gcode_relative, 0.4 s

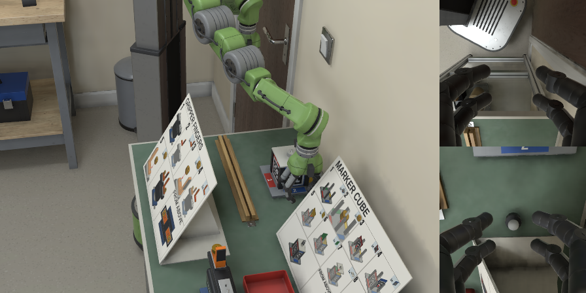R 548 -579 891, 0 0 -100, 87 49 0, 43, tips 18 -29 147, 18 29 147, -18 29 146, -18 -29 146. L 227 -37 942, 0 0 -100, 88 47 0, 49, tips 18 33 146, 18 -33 146, -18 -33 146, -18 33 146. Base. Camera 697 -1882 2025, -23 76 -60, 95 30 2

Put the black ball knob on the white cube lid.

T1 G91 G1 X-0.5 Y0.1 Z-33.0 A0.0 B0.0 C0.0 S42.3
T2 G91 G1 X0.3 Y-0.6 Z-33.1 A0.0 B0.0 C0.0 S49.3
